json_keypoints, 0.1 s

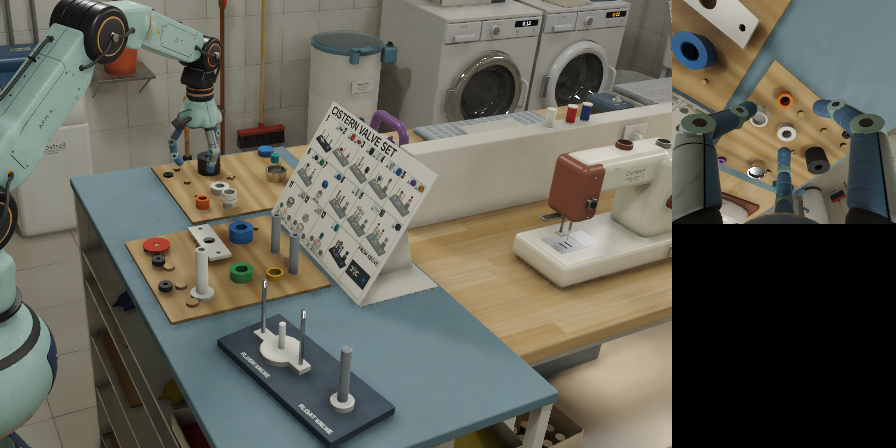R 483 364 135, -1 0 -100, -19 98 0, 73, tips 0 -43 147, 39 22 147, -39 23 147. Base. Camera -13 -1249 902, 41 77 -48, 90 -44 6
{"arm": {"points": [484.3, 364.7, 254.5, 492.3, 318.6, 134.6, 474.2, 409.9, 134.4], "thumb": [0.0, -42.9, 146.5], "index": [39.3, 22.4, 146.8], "middle": [-39.4, 23.0, 146.8]}, "base": [0.0, 0.0, 0.000]}

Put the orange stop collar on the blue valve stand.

{"arm": {"points": [486.4, 368.3, 223.5, 495.6, 327.3, 103.4, 477.6, 410.0, 103.6], "thumb": [0.0, -38.9, 146.5], "index": [34.3, 20.4, 146.9], "middle": [-35.4, 20.0, 146.9]}}
